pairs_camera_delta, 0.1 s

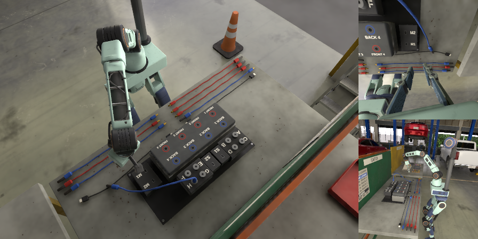R -216 155 936, -21 35 91, -57 72 -40, 32. Base. Camera 1161, -1 -50 -87

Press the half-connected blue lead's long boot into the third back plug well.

position x=-26 y=+26 z=+9 rotation rx=+2.1 ry=-7.5 rz=-3.9 | base forward=+0 left=+0 turn_left=+0.0
